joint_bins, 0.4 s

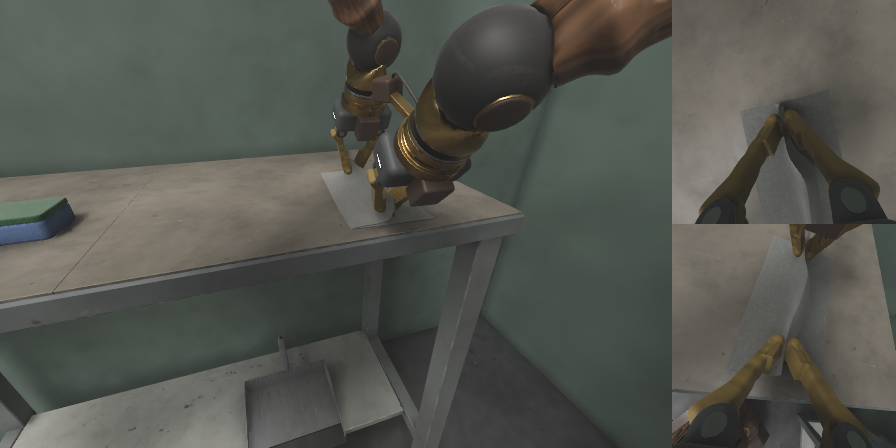R joints 103 -1 60 92 48 39 83, 512 147 874, 53 46 -71, 66 -75 0, 2. L joints 118 3 11 69 -48 -39 78, 647 261 873, 32 28 -91, 66 -75 0, 2. Torso joints 348. Camera 169 43 1020, 78 42 -46, 47 -88 -1

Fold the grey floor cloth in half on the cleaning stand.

142 125 134 134 144 133 125 0 145 134 127 141 129 126 123 0 128
